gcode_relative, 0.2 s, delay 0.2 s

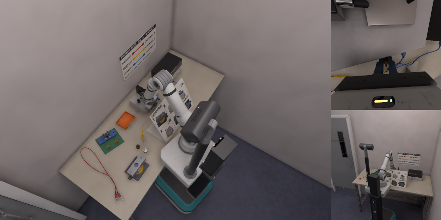R 512 -85 47, 11 -41 -91, 19 -88 42, 13. Base. Camera -223 582 1592, 35 -38 -85, -70 -71 3

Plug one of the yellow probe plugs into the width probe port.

G91 G1 X0.6 Y-0.2 Z-0.3 A0.0 B0.0 C0.0 S0.0
